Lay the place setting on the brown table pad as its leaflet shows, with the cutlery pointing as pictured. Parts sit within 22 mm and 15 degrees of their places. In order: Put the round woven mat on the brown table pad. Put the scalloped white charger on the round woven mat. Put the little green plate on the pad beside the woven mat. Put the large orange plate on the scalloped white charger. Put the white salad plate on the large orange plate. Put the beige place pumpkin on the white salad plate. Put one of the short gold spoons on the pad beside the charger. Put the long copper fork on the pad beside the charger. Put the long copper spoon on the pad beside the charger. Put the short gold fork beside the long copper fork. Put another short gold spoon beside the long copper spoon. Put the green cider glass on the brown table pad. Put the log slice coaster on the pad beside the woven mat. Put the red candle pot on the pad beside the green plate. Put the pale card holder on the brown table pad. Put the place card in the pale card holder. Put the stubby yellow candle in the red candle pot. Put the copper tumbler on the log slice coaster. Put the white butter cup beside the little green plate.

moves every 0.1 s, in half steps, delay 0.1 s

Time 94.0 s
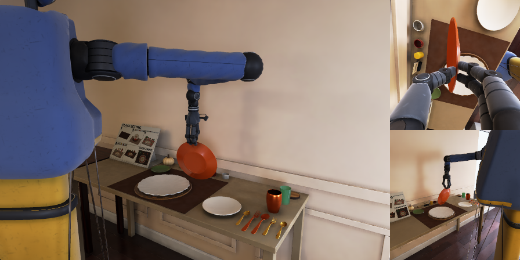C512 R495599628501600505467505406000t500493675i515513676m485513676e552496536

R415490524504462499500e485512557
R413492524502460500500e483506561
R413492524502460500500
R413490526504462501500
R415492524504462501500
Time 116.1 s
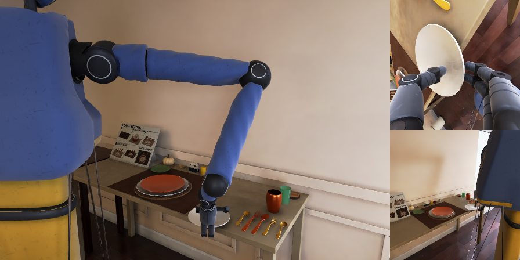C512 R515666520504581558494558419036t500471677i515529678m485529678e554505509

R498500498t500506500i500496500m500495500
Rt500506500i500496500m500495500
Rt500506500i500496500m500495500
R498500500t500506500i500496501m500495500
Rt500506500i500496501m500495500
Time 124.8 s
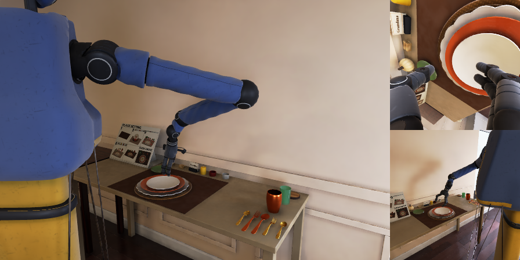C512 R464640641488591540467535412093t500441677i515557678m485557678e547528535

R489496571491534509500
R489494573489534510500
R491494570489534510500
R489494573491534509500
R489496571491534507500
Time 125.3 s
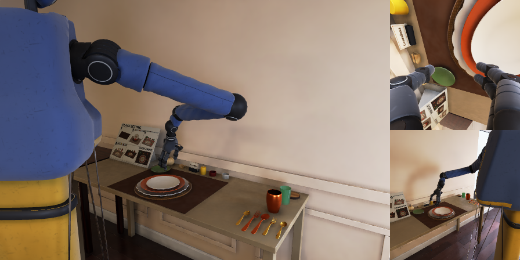C512 R462640661491593535438522425093t500441677i515557678m485557678e538542551

R489496571491534507500
R489494571491534509500
R491494570491534509500
R491494572491536509500
R489494573491536509500
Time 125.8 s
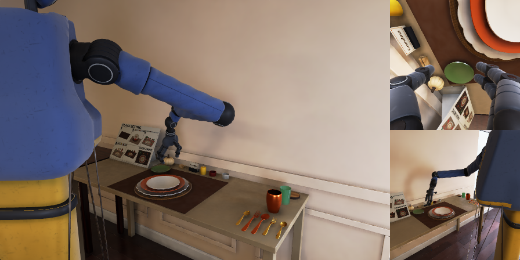C512 R460640680492595530415509448093t500441677i515557678m485557678e527551568

R489494573491534507500
R491494572491534507500e450508567
R491496570491534509500e458488567
R491494570493536509500e458480569
R491494570493534507500e456476570
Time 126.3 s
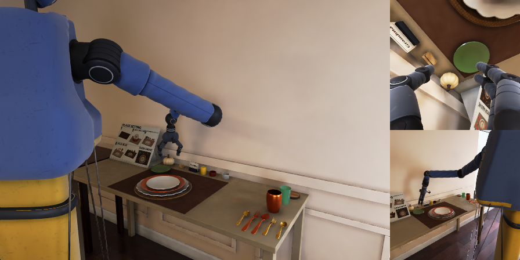C512 R459640700492597524403497477093t500441677i515557678m485557678e515551586

R491492570491534509500e452478568
R493492570491534509500
R491494570491534509500
R490494562493530507500
R492494552495526507500
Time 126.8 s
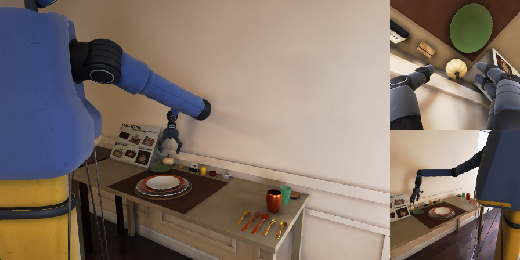C512 R457639719489598518401487510093t500441677i515557678m485557678e501547604

R495496535497520505500
R498494523498512502500
R498494511500506500500
hold
hold
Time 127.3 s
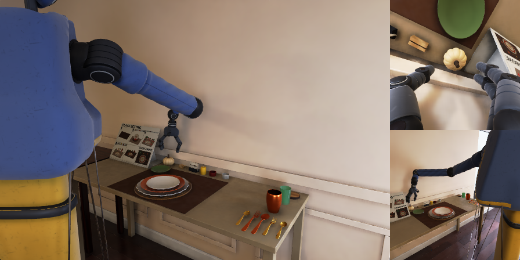C512 R457639727488598517404484523093t500441677i515557678m485557678e495547609

hold
hold
R496518499
R494542501
R492558503
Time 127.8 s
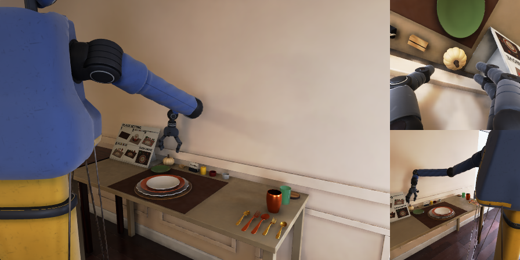C512 R456642727488598517404484523093t500441677i515557678m485557678e493549609

R491558507
R491558507
R491552507
R493542505
R494528503
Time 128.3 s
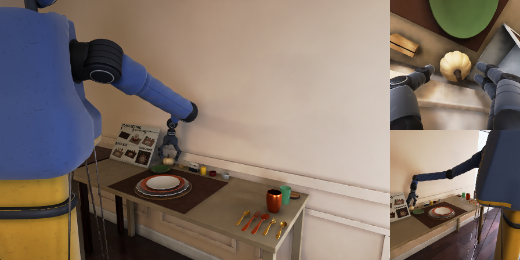C512 R455658730488598516404484523093t500441677i515557678m485557678e487554611

R496514501
hold
hold
hold
hold
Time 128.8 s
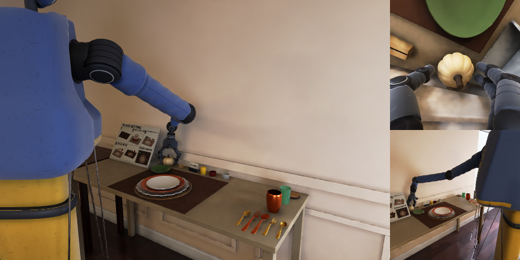C512 R454661730488598517404484523093t500441677i515557678m485557678e486555611

Rt500504500i500496500m500496500
Rt500512500i500488500m500488500
Rm500488500
Rt500511500i500489500m500489500
Rt500501500i500500499m500499500
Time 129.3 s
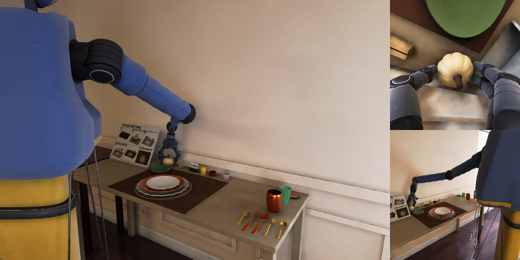C512 R454661730488598517404484523075t500450677i515548678m485548678e486555611

Rt500505499i500498500m500497500
Rt500509498i500495499m500494499
hold
Rt500510499i500491499m500490499
Rt500510499
R497492496
R501476492
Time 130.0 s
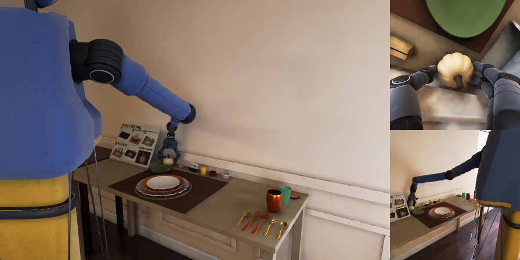C512 R454661730488598517404484523074t500451676i515548678m485548678e486555611

R503458483
R502446459
R497444432
R493460408
R490476398
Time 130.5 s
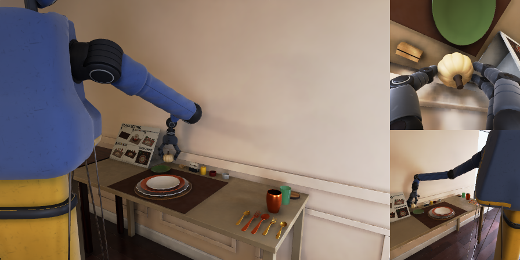C512 R454650720489598518404485523074t500451676i515547678m485548678e500554601

R489488392
R489490394e566486441
R491492394e566472445
R493490394e560478442
R495494391e553490437
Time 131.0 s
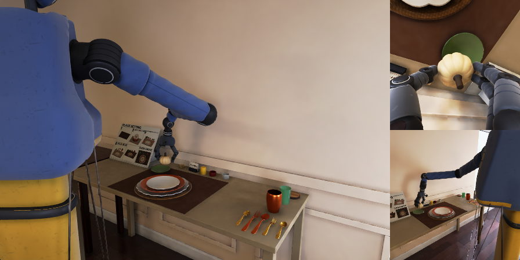C512 R452647693489598518404485523074t500451676i515547678m485548678e517551583

R497494393e550492435
R499496393e548488436
R499496393498500502500
R501498394
R505498394
